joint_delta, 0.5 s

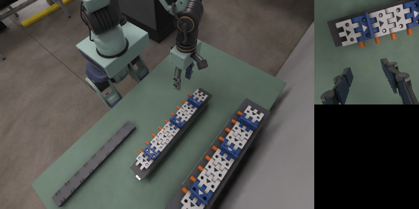R joints 14 13 28 130 -10 38 21, 376 73 147, 1 0 -100, 1 -100 0, 61. Torso joints 380. Base. Camera 598 -273 708, -36 30 -88, 74 66 -8

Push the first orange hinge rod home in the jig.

R524409519530573554441499 B500500500
